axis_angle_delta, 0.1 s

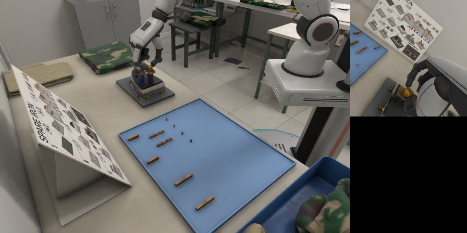R 719 104 132, 0 0 -100, 76 65 0, 13, tips 17 42 155, 33 89 157, 9 64 95, -14 60 84, -31 59 75. Base. Camera 537 955 551, 7 -79 -61, -100 -8 -2

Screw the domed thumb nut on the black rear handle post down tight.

gripper: 0.5; thumb: -0.8 0.6 0.0; index: 0.8 -0.6 0.0; middle: 0.0 0.0 0.2; ring: 0.0 0.0 0.1; little: 0.0 0.0 0.1
base: 0.0 0.0 0.0
